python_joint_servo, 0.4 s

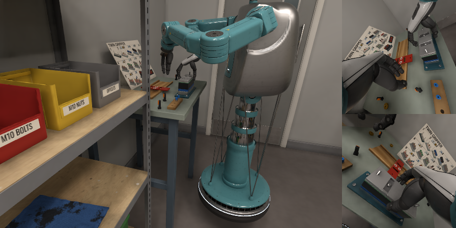R joints 92 10 -109 125 46 -100 127, 360 -22 942, 0 -2 -100, 99 -16 0, 69, tips 15 5 125, 24 89 126, 7 89 126. L joints 67 50 -62 112 81 -66 -10, 455 147 1004, 0 2 -100, -42 91 2, 21, tips 15 -29 125, 23 -64 126, 6 -65 126. Torso joints 343. Base. Camera 294 1220 1210, 11 -92 -37, -99 -13 3
right.servo_j([1.597, 0.179, -1.911, 2.188, 0.799, -1.739, 2.225])
right.gripper.move(0.069)
right.move_thumb(0.015, 0.005, 0.125)
right.move_index(0.024, 0.089, 0.126)
right.move_middle(0.007, 0.089, 0.126)
left.servo_j([1.177, 0.879, -1.088, 1.957, 1.415, -1.145, -0.174])
left.gripper.move(0.021)
left.move_thumb(0.015, -0.029, 0.125)
left.move_index(0.023, -0.064, 0.126)
left.move_middle(0.006, -0.065, 0.126)
torso.move(0.343)
base.move(0.000, 0.000, 0.000)

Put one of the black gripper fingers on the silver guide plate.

right.servo_j([1.617, 0.185, -1.879, 2.205, 0.831, -1.758, 2.216])
right.gripper.move(0.078)
right.move_thumb(0.015, -0.001, 0.125)
right.move_index(0.024, 0.095, 0.126)
right.move_middle(0.007, 0.095, 0.126)
